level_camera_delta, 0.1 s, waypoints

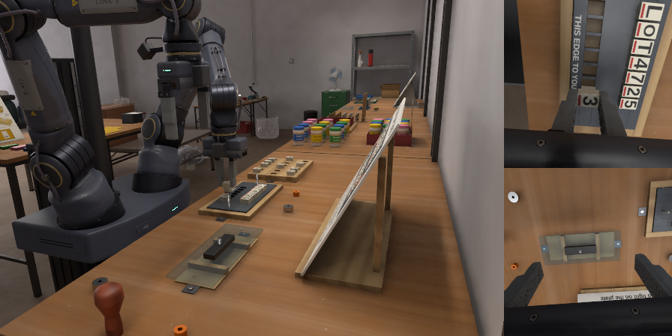R -124 106 708, 0 100 0, 37 0 93, 110. L -78 297 965, 0 100 0, 92 0 -38, 24. Base. Camera 361, -1 26 97, 100 4 0

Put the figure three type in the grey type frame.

R500500500500500500500 L500503500500500501489 B500500500
